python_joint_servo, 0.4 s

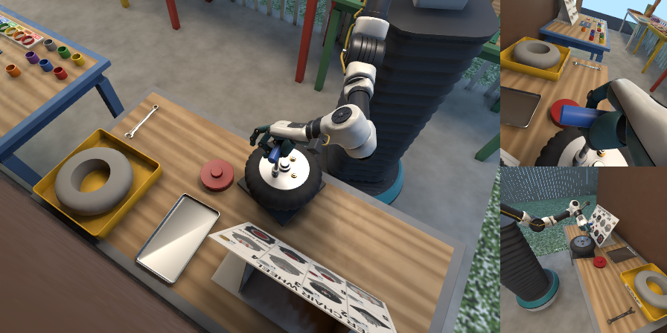R joints 37 8 60 -46 -98 119, 534 -454 214, 26 -36 -90, -55 -82 17, 3, tips 20 57 114, 20 43 82, 4 106 126, -5 33 55, -22 37 53. Torso joints 462. Base. Camera 961 -440 887, -51 -7 -86, -13 99 -1
arm.servo_j([0.650, 0.138, 1.041, -0.811, -1.718, 2.073])
arm.gripper.move(0.003)
arm.move_thumb(0.020, 0.057, 0.114)
arm.move_index(0.020, 0.043, 0.082)
arm.move_middle(0.004, 0.106, 0.126)
arm.move_ring(-0.005, 0.033, 0.055)
arm.move_little(-0.022, 0.037, 0.053)
torso.move(0.462)
base.move(0.000, 0.000, 0.000)

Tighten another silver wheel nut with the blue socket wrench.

arm.servo_j([0.663, 0.142, 1.061, -0.814, -1.743, 2.033])
arm.gripper.move(0.000)
arm.move_thumb(0.022, 0.075, 0.102)
arm.move_index(0.019, 0.040, 0.081)
arm.move_middle(0.004, 0.106, 0.125)
arm.move_ring(-0.005, 0.035, 0.055)
arm.move_little(-0.021, 0.039, 0.057)
